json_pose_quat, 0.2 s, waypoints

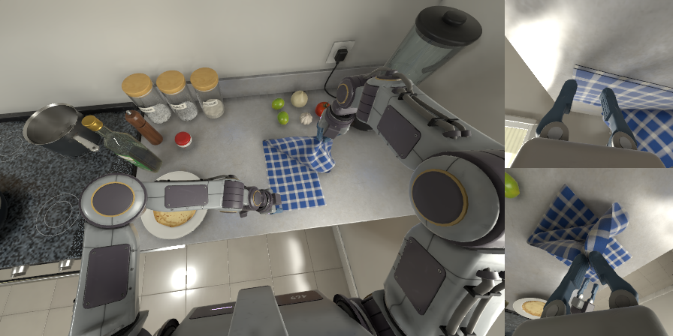R 466 -259 1085, 0 0 -100, -50 -86 0, 2. L 302 -105 942, -1 -57 -82, 100 -1 0, 33. Base. Head -7 69. Camera 216 -7 1536, 36 -4 -93, -12 -99 0
{"right": {"position": [0.466, -0.259, 1.085], "rotation": [0.000, -0.965, 0.261, -0.001], "gripper": 0.002}, "left": {"position": [0.302, -0.105, 0.942], "rotation": [0.210, 0.678, 0.672, -0.212], "gripper": 0.033}, "base": [0.000, 0.000, 0.000], "head": [-0.120, 1.200]}

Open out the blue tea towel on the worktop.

{"right": {"rotation": [0.000, -0.965, 0.262, -0.001], "gripper": 0.004}, "left": {"position": [0.303, -0.105, 0.942]}}
